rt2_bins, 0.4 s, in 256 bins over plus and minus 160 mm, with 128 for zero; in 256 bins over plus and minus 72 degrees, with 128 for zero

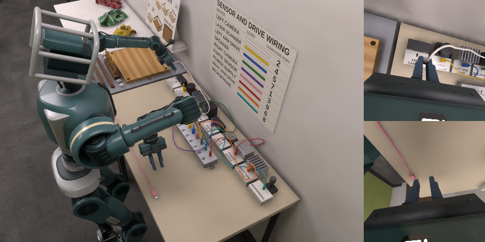R 270 -148 87, -1 -50 -87, 100 0 -1, 25. L 624 415 153, 49 -5 -87, -1 -100 5, 9. Base. Camera -12 -936 1167, 33 64 -70, 89 -46 0

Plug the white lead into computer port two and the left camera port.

0 90 107 103 96 127 129 197 134 139 83 132 128 128 255 128 128 128
